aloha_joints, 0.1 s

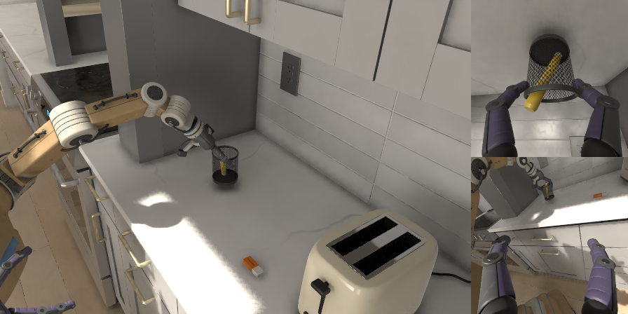R joints 95 50 -56 145 -45 -11 -126, 341 -27 111, 36 90 -26, 82 -43 -37, 126, tips 0 -74 146, 0 74 147. L joints 139 -6 119 66 45 31 139, 587 517 100, 49 39 -78, -62 79 0, 73, tips 0 47 146, 0 -42 147. Torso joints 333. Camera 797 -495 741, -15 84 -53, 98 19 3
[2.419, -0.098, 2.085, 1.150, 0.779, 0.534, 2.434, 0.58, 0.000, 0.047, 0.146, 0.000, -0.042, 0.147, 1.654, 0.868, -0.972, 2.523, -0.782, -0.200, -2.193, 1.00, 0.000, -0.074, 0.146, 0.000, 0.074, 0.147, 0.333]

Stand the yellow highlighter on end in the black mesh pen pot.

[2.423, -0.009, 2.059, 1.113, 0.793, 0.527, 2.377, 0.45, 0.000, 0.038, 0.146, 0.000, -0.031, 0.145, 1.654, 0.868, -0.973, 2.523, -0.782, -0.200, -2.193, 1.00, 0.000, -0.074, 0.146, 0.000, 0.074, 0.147, 0.333]
